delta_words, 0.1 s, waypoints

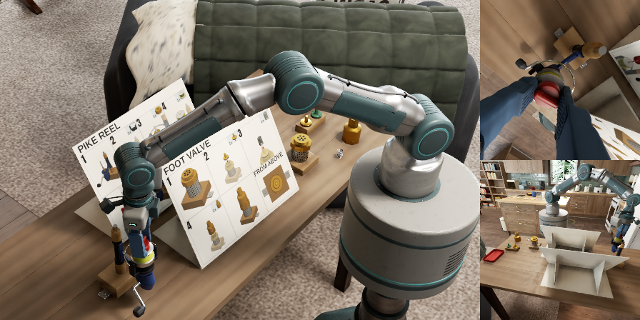R -189 1206 1097, 1 100 7, 11 -7 99, 34. Base. Camera 1410, 2 66 75, 100 -3 0

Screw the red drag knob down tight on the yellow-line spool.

R right 1 up 1 away 1 tipaway 0 close 8 B500499500
